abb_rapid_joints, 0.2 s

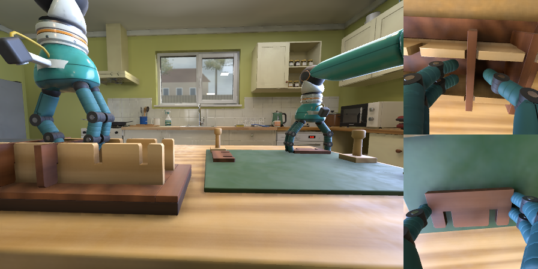R joints 100 90 -76 63 102 -87 -68, 545 -553 24, 1 0 -100, 42 91 1, 105, tips 0 -62 146, 12 60 147, -12 60 147. L joints 147 53 -113 101 -56 68 129, 488 73 73, -2 -4 -100, 40 91 -5, 33, tips 0 26 145, 12 -24 146, -12 -24 147. Torso joints 379. Base. Head -21 4. Camera 180 -32 109, 93 -35 -8, -35 -94 0
T_ROB_R: MoveAbsJ [99.7,89.5,-75.6,63.3,101.9,-87.3,-67.5], vmax, fine, tool0;
T_ROB_R: g_MoveTo 105.4;
T_ROB_R: Set_thumb [0.0,-62.4,146.2];
T_ROB_R: Set_index [11.5,60.2,147.4];
T_ROB_R: Set_middle [-11.5,60.1,147.5];
T_ROB_L: MoveAbsJ [147.4,53.5,-112.6,100.7,-56.4,67.7,129.2], vmax, fine, tool0;
T_ROB_L: g_MoveTo 32.6;
T_ROB_L: Set_thumb [0.0,25.6,144.9];
T_ROB_L: Set_index [11.5,-24.2,146.5];
T_ROB_L: Set_middle [-11.5,-24.1,146.6];
Set_torso [379.5];
Set_base [0.0,0.0,0.0];
Set_head [-20.5,4.3];

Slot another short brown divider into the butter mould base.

T_ROB_R: MoveAbsJ [99.4,89.4,-75.7,63.2,102.1,-86.9,-67.7], vmax, fine, tool0;
T_ROB_R: g_MoveTo 90.4;
T_ROB_R: Set_thumb [0.0,-29.4,145.8];
T_ROB_R: Set_index [11.5,35.2,148.3];
T_ROB_R: Set_middle [-11.5,35.1,148.4];
T_ROB_L: MoveAbsJ [147.5,53.5,-112.6,100.7,-56.4,67.7,129.2], vmax, fine, tool0;
T_ROB_L: g_MoveTo 34.1;
T_ROB_L: Set_thumb [0.0,26.5,144.8];
T_ROB_L: Set_index [11.5,-25.2,146.4];
T_ROB_L: Set_middle [-11.5,-25.0,146.6];
